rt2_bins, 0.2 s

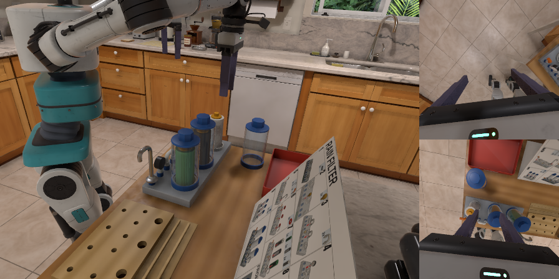R 505 -299 291, -1 1 -100, -62 -78 0, 62. L 460 252 295, 0 0 -100, 21 -98 0, 128. Base. Camera 163 -1021 536, 33 82 -47, 93 -35 5

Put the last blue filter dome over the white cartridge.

0 160 126 116 128 128 155 132 128 128 128 128 128 128 0 128 128 128
